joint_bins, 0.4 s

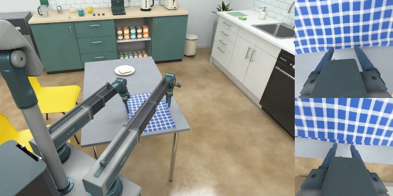R joints -9 220 232 0 -90 -127, 892 -39 768, 0 0 -100, 70 72 0, 44. L joints 4 97 101 6 -85 -50, 670 187 771, 10 -10 -99, -71 -70 0, 68. Torso joints 518. Camera -264 -586 1763, 68 43 -59, 54 -84 0

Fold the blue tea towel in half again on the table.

128 128 128 128 128 128 141 128 128 128 128 128 128 218 114
